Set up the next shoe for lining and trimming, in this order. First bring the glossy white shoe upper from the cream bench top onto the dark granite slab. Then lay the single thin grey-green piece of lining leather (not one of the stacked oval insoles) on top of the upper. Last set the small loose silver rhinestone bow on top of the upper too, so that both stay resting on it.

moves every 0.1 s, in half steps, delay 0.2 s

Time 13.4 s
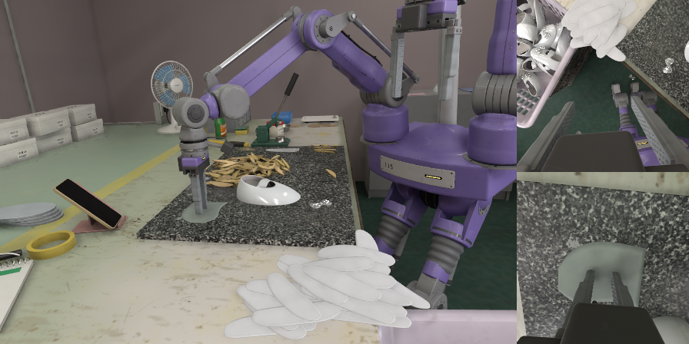C519 R458592452500600500520500598024e537487501 L567523402500600500444500583080e647446467

R500510498498500500493
R500510498500500500500
R500510498500500500495
hold
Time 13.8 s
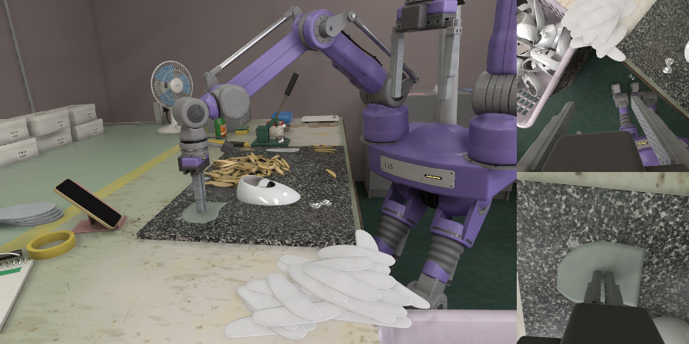C519 R458592452500600500520500598006e537487501 L567523402500600500444500583080e647446467

hold
hold
R498510498
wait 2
R498500498
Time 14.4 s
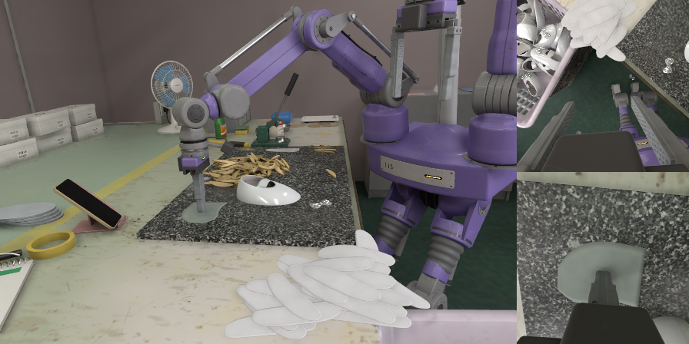C519 R458592452500600500520500598000e537487501 L567523402500600500444500583080e647446467

R498492498
R500488496500498500500
R500488494500498500540
R500492494500498500540
R500498498500500500540
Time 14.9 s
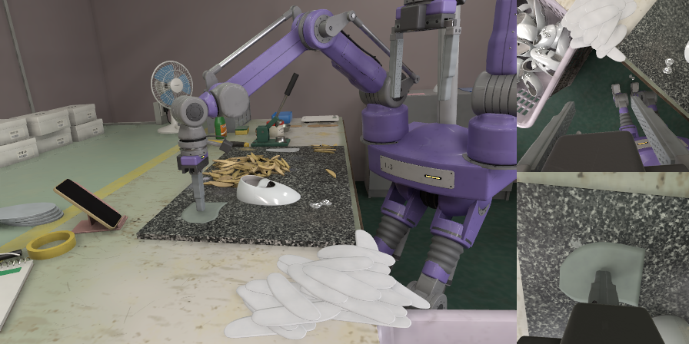C519 R457591451500600500520500598000e537486501 L566523402500600500444500583080e647446467

R500500500500500500540
R500500500500500500540
R500500500500500500535
hold
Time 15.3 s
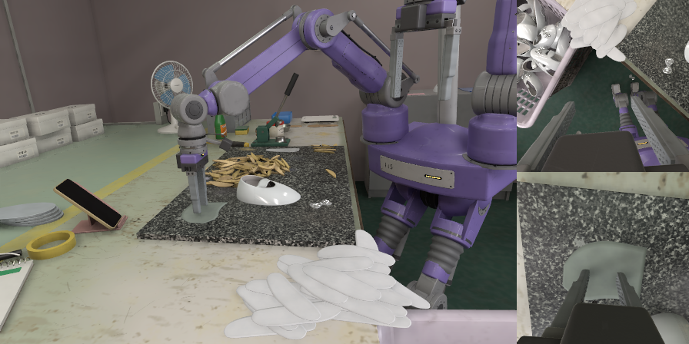C519 R457590450500600500519500598046e537486501 L567523402500600500444500583080e647446467

hold
R500502500
R500510500
R500518500
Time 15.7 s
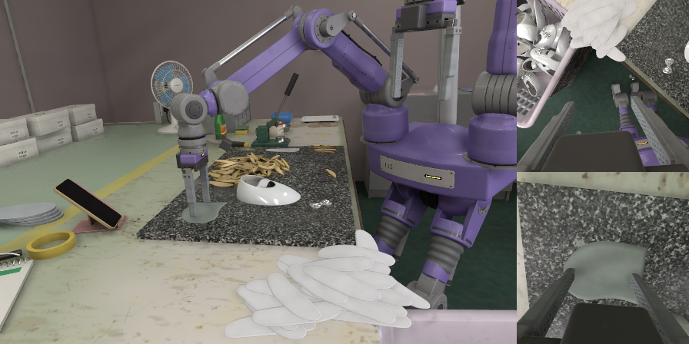C519 R457590450500600500519500598080e537486501 L567523402500600500444500583080e647446467

R500520500
R500518500
R500518500
R500518500500500500490
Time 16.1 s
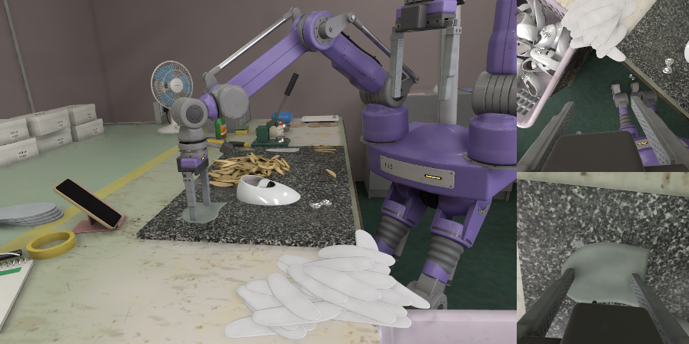C519 R457592450500600500519500598080e537488500 L567523402500600500444500583080e647446467

R500518500500500500490
R500518500498500500490
hold
R498518498500500500503
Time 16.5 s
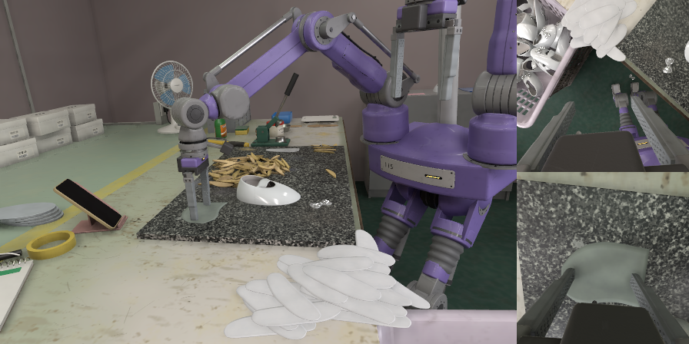C519 R458592451499600500519500598073e537487501 L567523402500600500444500583080e647446467

hold
R498518498498500500492
hold
hold
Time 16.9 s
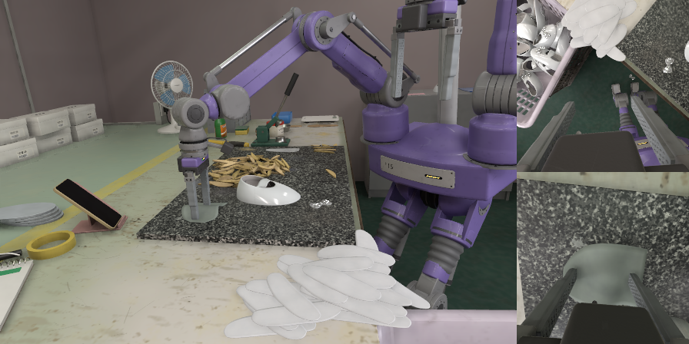C519 R458592451500600500519500598074e537487501 L567523402500600500444500583080e647446467

hold
R498520496500500500493
hold
hold
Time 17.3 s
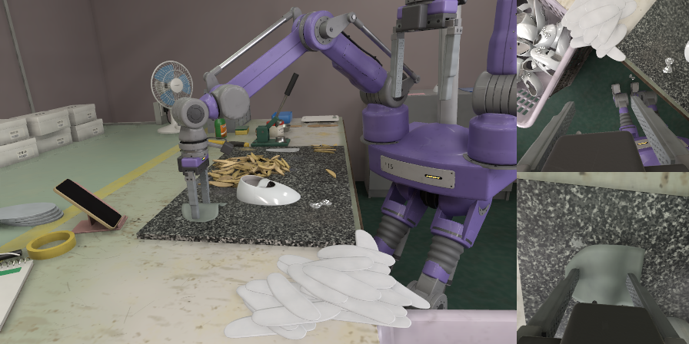C519 R458592451500600500519500598067e537487501 L567523402500600500444500583080e647446467

hold
R498520498498500500493
hold
hold
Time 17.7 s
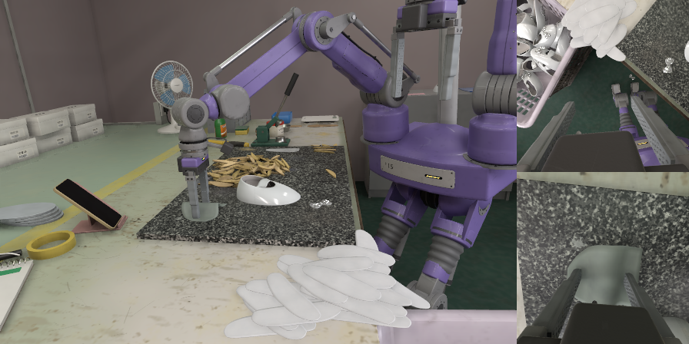C519 R458592451500600500519500598061e537488501 L567523402500600500444500583080e647446467

hold
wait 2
R498516496500500500490
R498512496500500500490
R498512498498500500490
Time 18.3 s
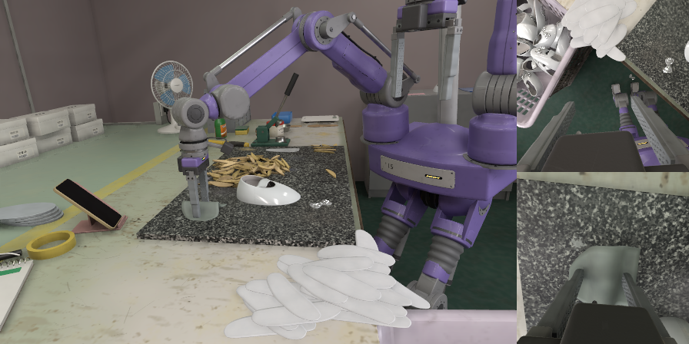C519 R458592451500600500519500598055e537488501 L567523402500600500444500583080e647446467

R498512498500500500490
R498512498500500500490
R498512498498500500490
R498512500500500500490
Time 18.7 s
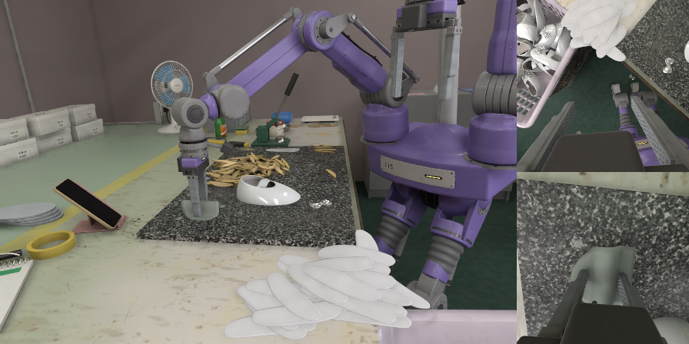C519 R458592450500600500519500598037e537488501 L567523402500600500444500583080e647446467

R498512500500500500490
R498512498500500500490
R498512498500500500490
R500512498500500500491
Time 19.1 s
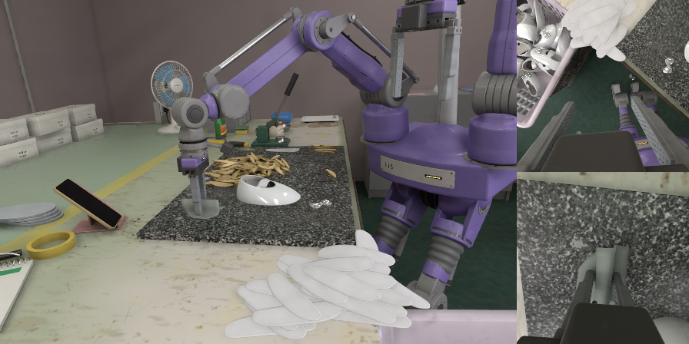C519 R457592451500600500519500598019e537488501 L567523402500600500444500583080e647446467

R500512500500500500492
R498512500500500500494
hold
hold
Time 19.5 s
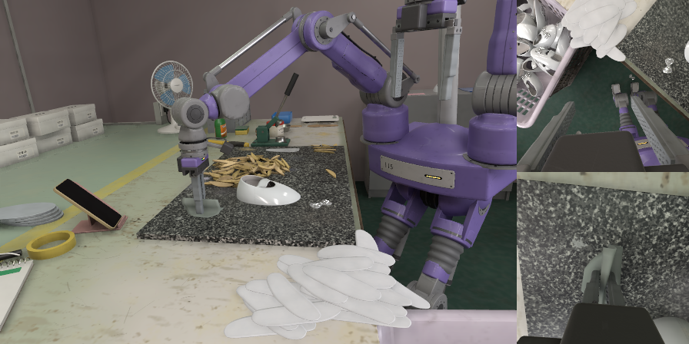C519 R458592451500600500519500598007e537487501 L567523402500600500444500583080e647446467

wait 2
R498488500500502500500
R498462500500504500500
R500432500500504498500
R504408502500506498500
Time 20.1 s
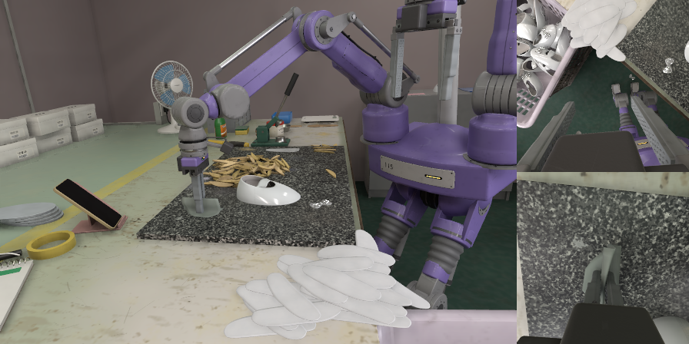C519 R457591450499600500520500598004e537487501 L567523402500600500444500583080e647446467

R519404513500506500500
R540416528500504500500
R561448542500504500500
R577480553500506500500
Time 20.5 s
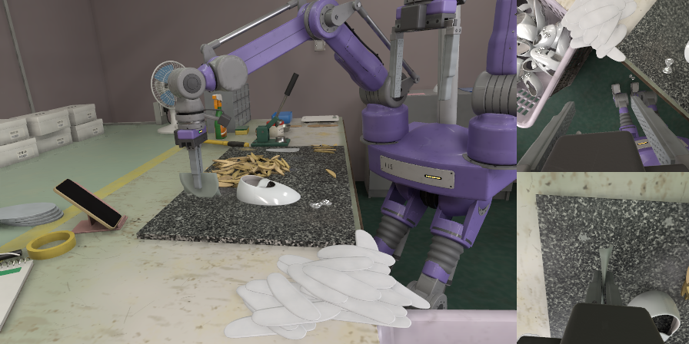C519 R460571452500600500524500597004e545474506 L567523402500600500444500583080e647446467

R586498559500506500500
R588502561500504500500
R586502559500504500500
R579504553500506498500
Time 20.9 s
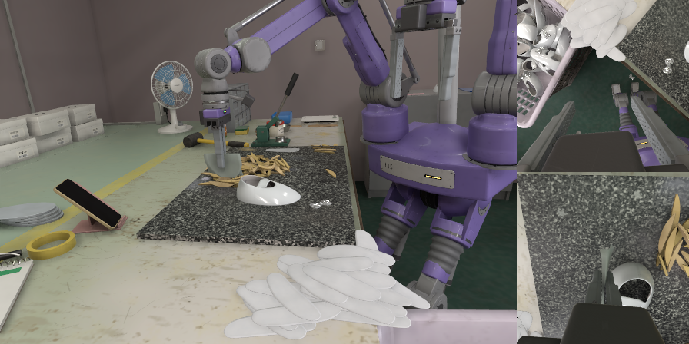C519 R477566464499600500527500596004e559460515 L567523402500600500444500583080e647446467

R561504542500506498500
R540502530
R521500515502502498500
hold
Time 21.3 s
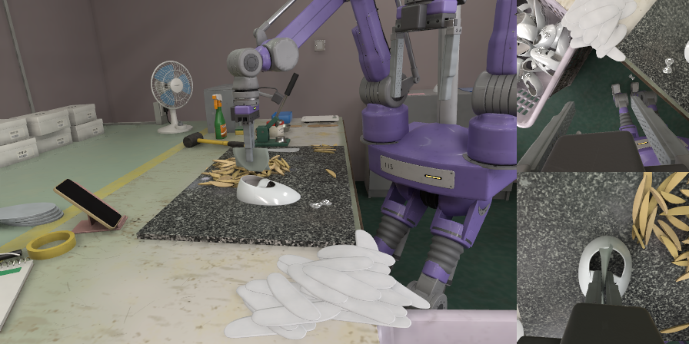C519 R492567475499600499531501595004e569454521 L567523402500600500444500583080e647446467

hold
hold
R500510500500500500521
R502520500500500502533
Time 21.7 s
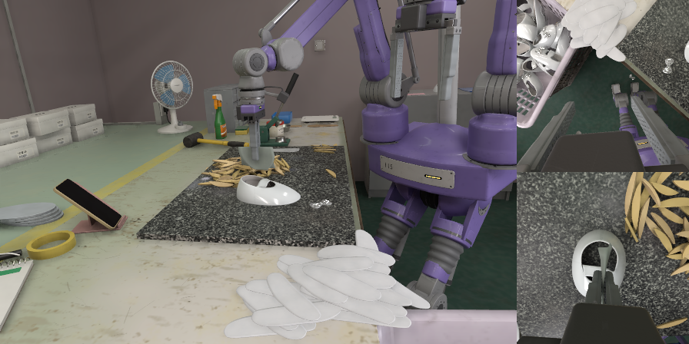C519 R494567476500600500532500595004e569453521 L567523402500600500444500583080e647446467

R500524500
R500522500500500500537
R500514500
hold
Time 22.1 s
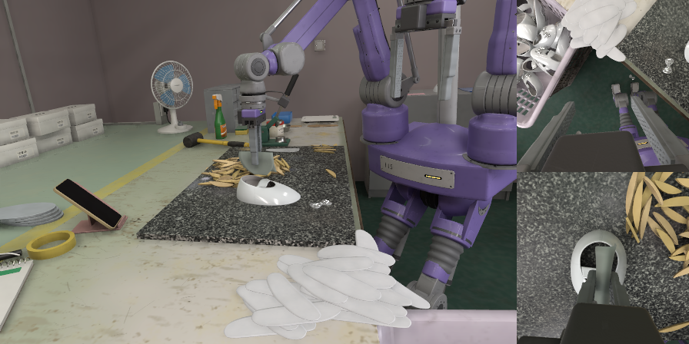C519 R494570476499600500531500595026e568454520 L567523402500600500444500583080e647446467

hold
R500500500
R500510500
R500518500500500500505
R500520500
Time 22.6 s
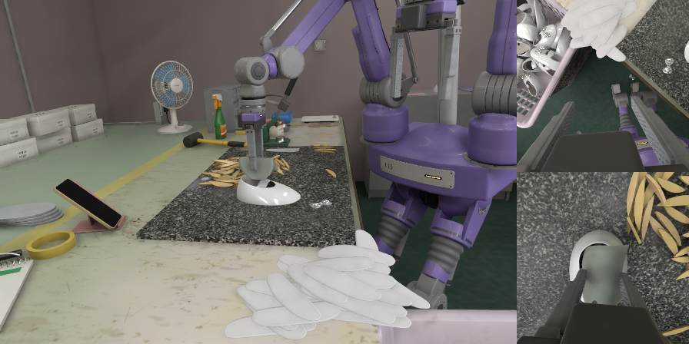C519 R494572476500600500532500595046e567455520 L567523402500600500444500583080e647446467

R500518500500500500512
R500516500
R500512500
hold
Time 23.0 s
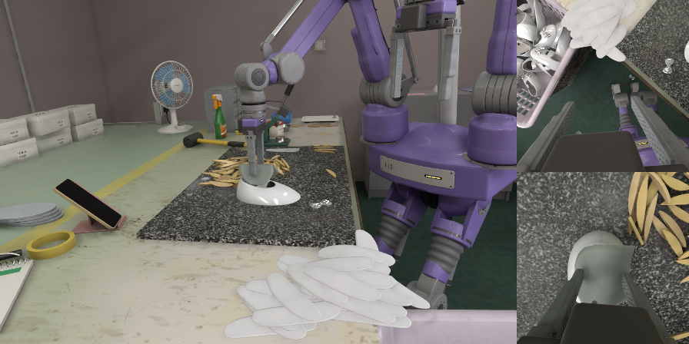C519 R494576476500600500532500595058e565456519 L567523402500600500444500583080e647446467

hold
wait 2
R500500500500500500516
hold
hold
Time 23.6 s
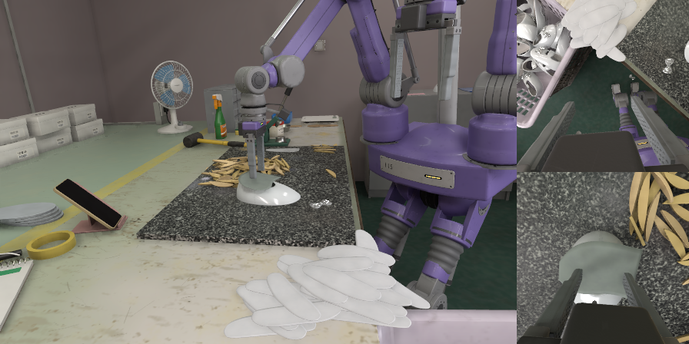C519 R494577476500600500532500595058e564456518 L567523402500600500444500583080e647446467

hold
hold
hold
R504478498500514500500
R512460493500526500500
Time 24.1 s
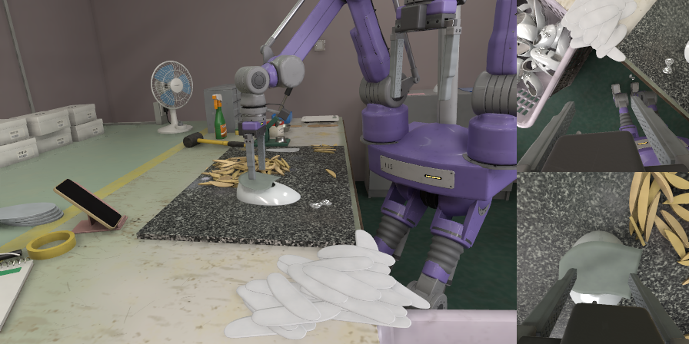C519 R494577476500600500531500595074e564456518 L567523402500600500444500583080e647446467

R535466480500530500500
R558484464500530500500
R570494458500530500500
R574500457500530500500
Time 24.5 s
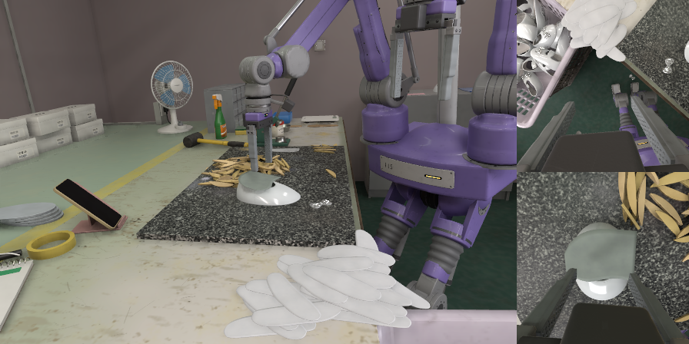C519 R499571473500600500548500588074e569454520 L567523402500600500444500583080e647446467

R574504457500530500500
R573504455500528498500
R573504455498528498500
R572508458498530500500
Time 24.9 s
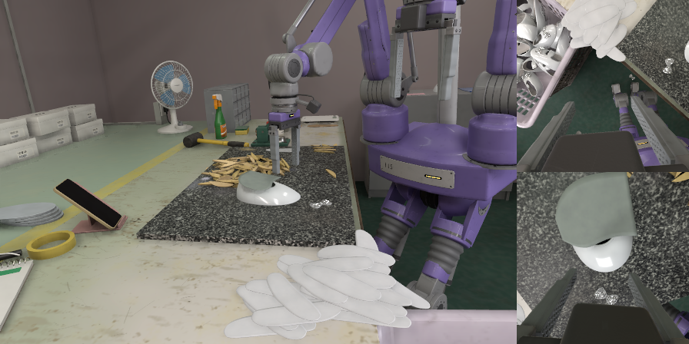C519 R515571463499600500567500574074e575452520 L567523402500600500444500583080e647446467

R564522462500530500500
R552538467500530498500
R531544480500530498500
R513538491500528498500
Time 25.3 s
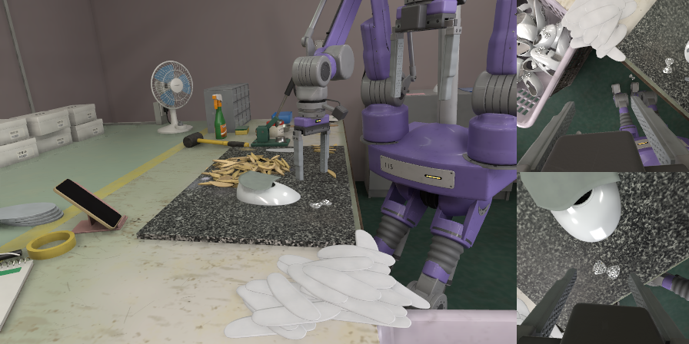C519 R530575454499600500582501558074e577451519 L567523402500600500444500583080e647446467

R504522498500518500500
hold
hold
hold
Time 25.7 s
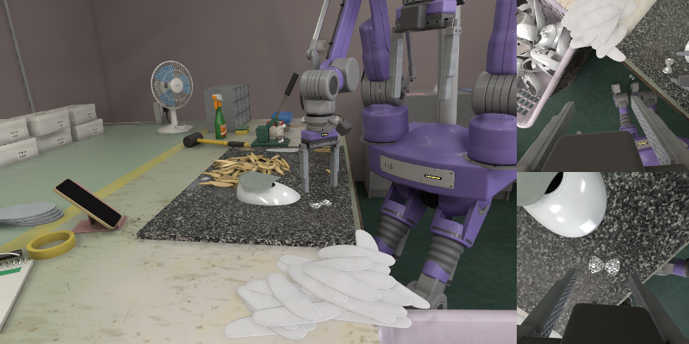C519 R532581452499600500590500543074e575454514 L567523402500600500444500583080e647446467

R502520500
R504542500498502498500
R504546500
R502540500500502500500
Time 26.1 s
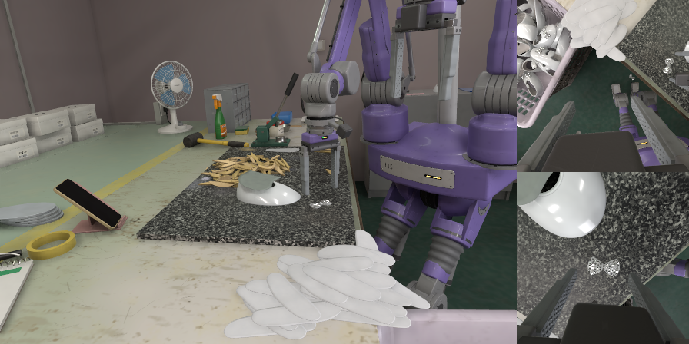C519 R533586452500600500590500543074e573455511 L567523402500600500444500583080e647446467

R502528500
R502516500
hold
hold
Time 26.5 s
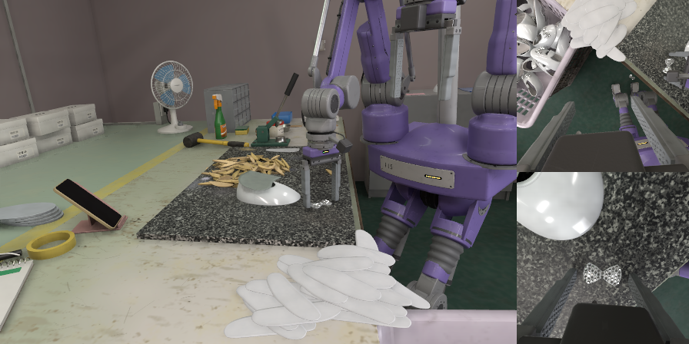C519 R533592452500600500591500542074e570458507 L567523402500600500444500583080e647446467

hold
R500500500500500500472
hold
hold
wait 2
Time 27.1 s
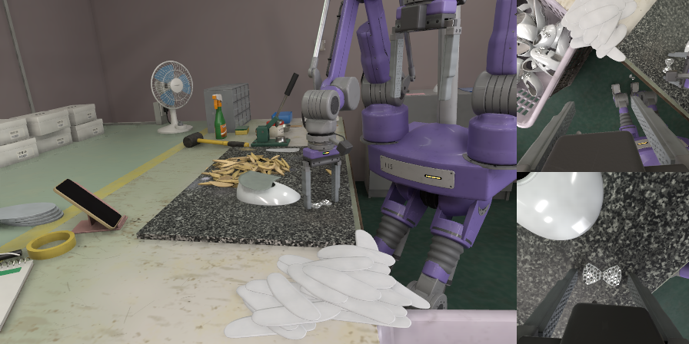C519 R533592452500600500591500542064e570458507 L567523402500600500444500583080e647446467

hold
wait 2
R498478500500500502500
R498454502500500504500
R496432504502500506500
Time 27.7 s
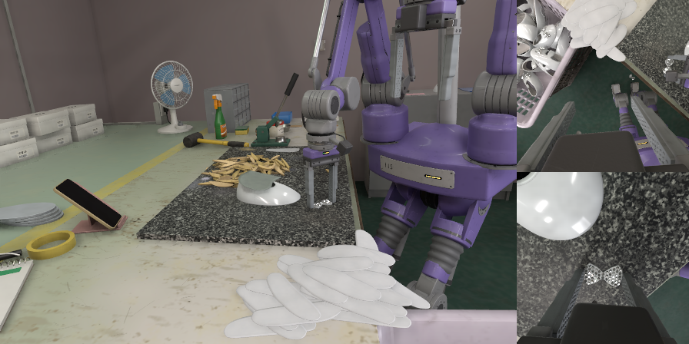C519 R533592452500600500591500542055e570458507 L567523402500600500444500583080e647446467

R488420507502500506500
R463432518502500506500
R434454532500500508500
R416480541500500508500
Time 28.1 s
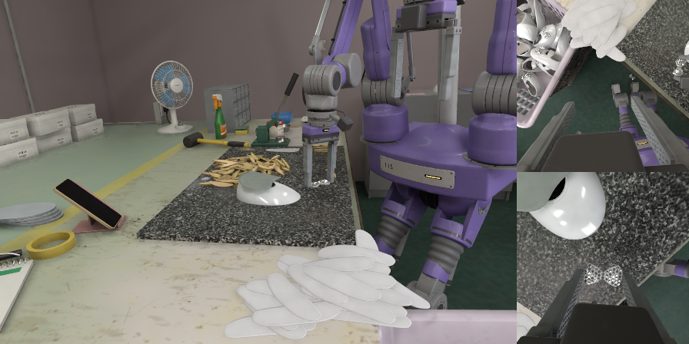C519 R531577454496600501591503542055e576453516 L567523402500600500444500583080e647446467

R413500545502500506500
R411508546502500506500
R411508546502500508500
R414506543502500508500
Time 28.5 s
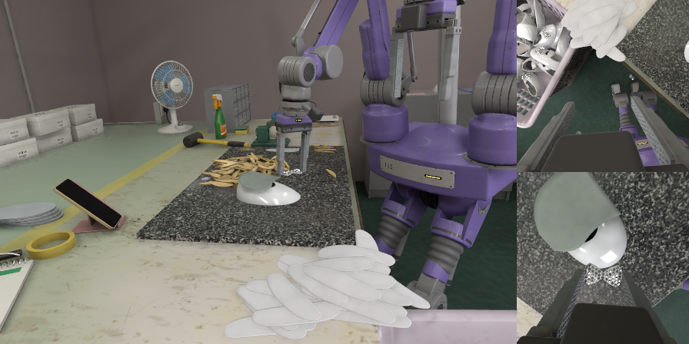C519 R511574464491600502590507542055e574452519 L567523402500600500444500583080e647446467

R422506541502500508500
R438504532502500508500
R457502521502500506500
R479502511
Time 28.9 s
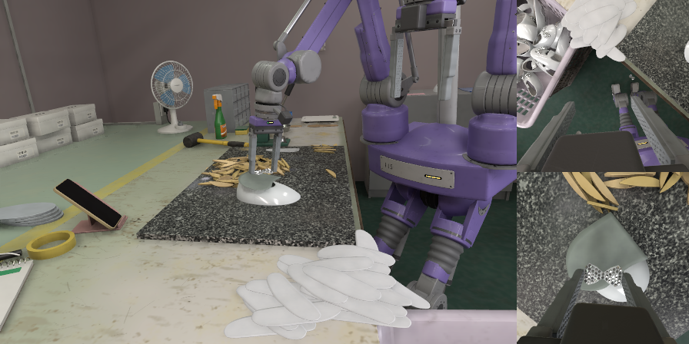C519 R496575472487599503590511543055e570454519 L567523402500600500444500583080e647446467

hold
hold
hold
hold
R502510498
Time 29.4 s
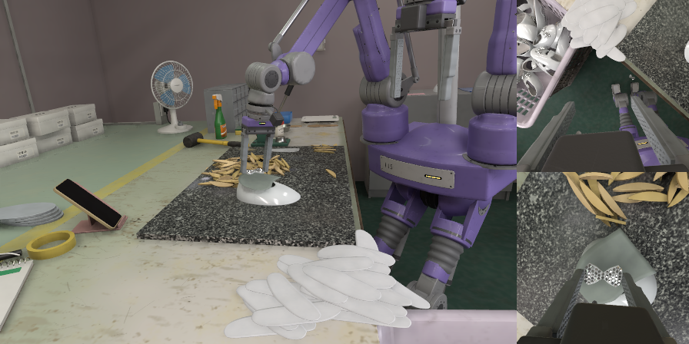C519 R492575474485599504590512543055e568455518 L567523402500600500444500583080e647446467

R502520500502502502500
R502524500
R502522500
R500514500
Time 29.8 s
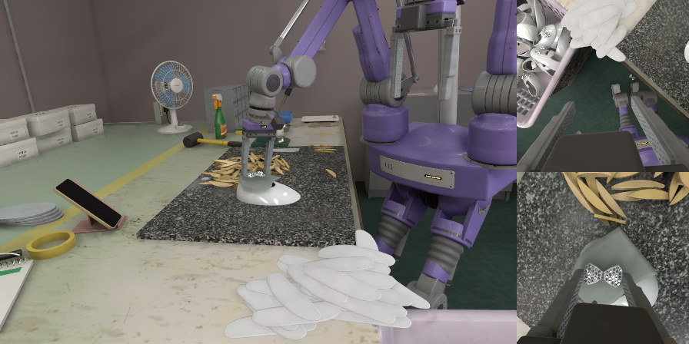C519 R492579474484599505590513542055e566456517 L567523402500600500444500583080e647446467

hold
hold
hold
R500500500500500500514
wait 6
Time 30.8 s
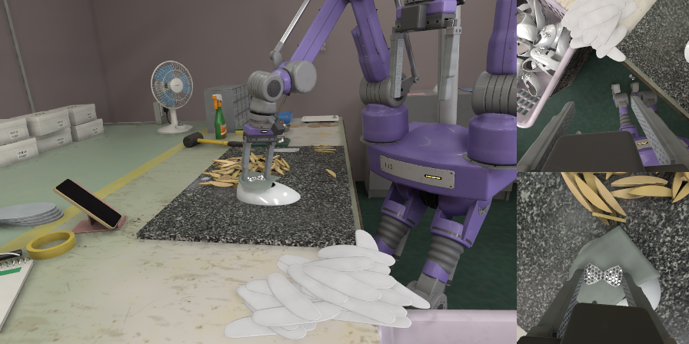C519 R492580474484599505590512542055e565456516 L567523402500600500444500583080e647446467

hold
hold
hold
R502490500
R504474498
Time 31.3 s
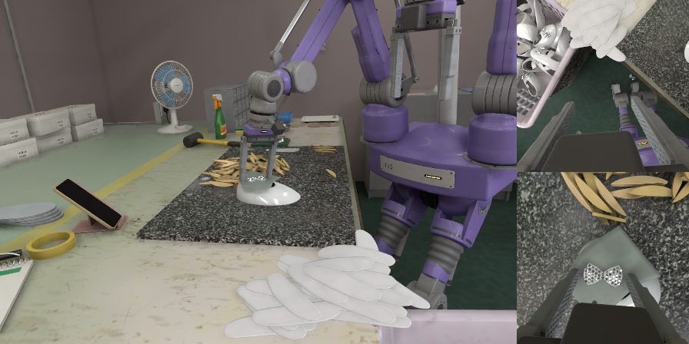C519 R492580474484599505590512542069e565456516 L567523402500600500444500583080e647446467

R508456498
R510442497
R512436497
R512436497
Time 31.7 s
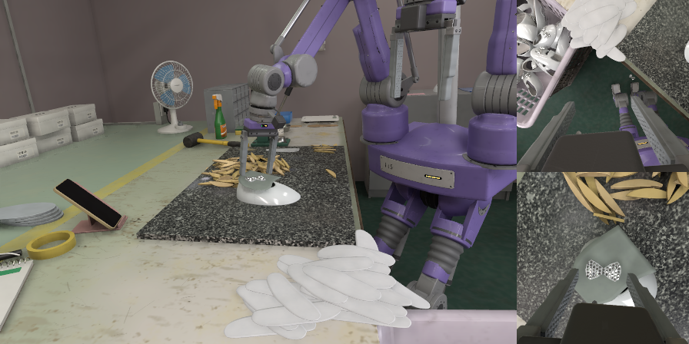C519 R493573473484599505590512542069e571453520 L567523402500600500444500583080e647446467

R510444497
R506458498
R504474498
hold
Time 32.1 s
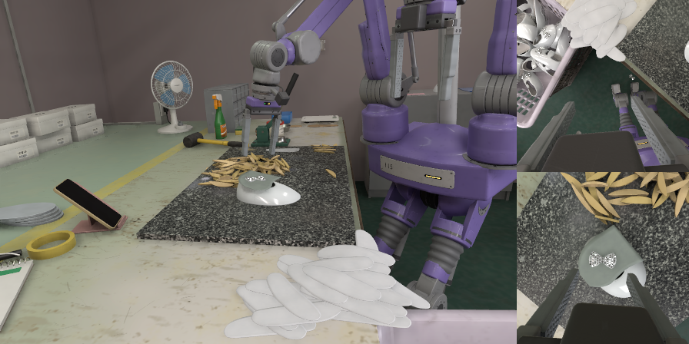C519 R496560473484599505590512542069e577450524 L567523402500600500444500583080e647446467

hold
hold
hold
hold
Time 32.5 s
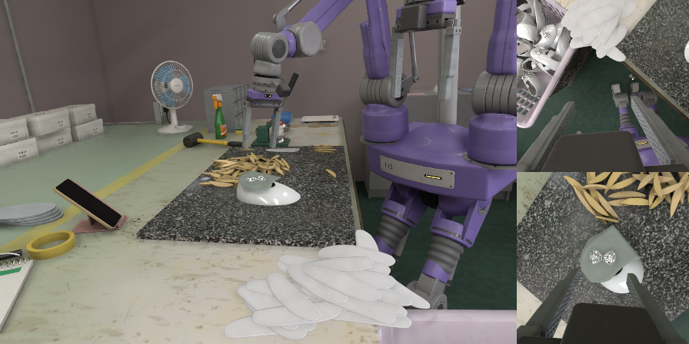C519 R496558472484599505590512542069e578450525 L567523402500600500444500583080e647446467

hold
hold
hold
hold
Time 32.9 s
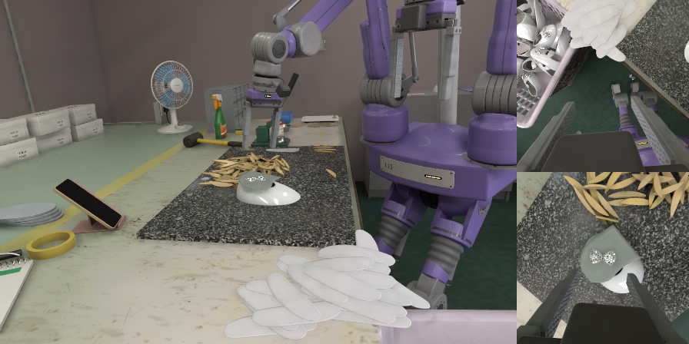C519 R496558472484599505590512542069e578450525 L567523402500600500444500583080e647446467

hold
hold
hold
hold
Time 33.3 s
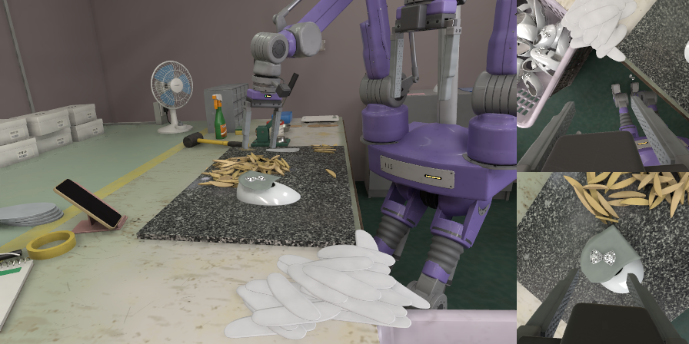C519 R496558472484599505590512542069e578450525 L567523402500600500444500583080e647446467

done
